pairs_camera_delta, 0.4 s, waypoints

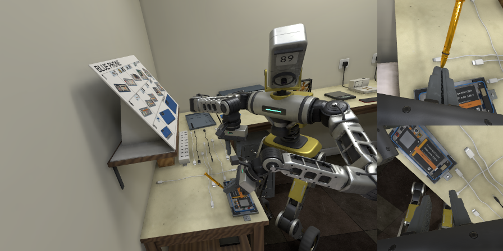R 190 114 762, 17 90 41, -87 -6 49, 30. L 145 239 682, -55 64 55, 32 -45 84, 1. Base. Camera 612, -17 -90 -41

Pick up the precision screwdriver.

R: position x=+0 y=+0 z=+0 | L: position x=+11 y=-26 z=+11 rotation rx=+6.7 ry=-4.2 rz=+14.3 grip=-1 | base forward=+0 left=+0 turn_left=+0.0
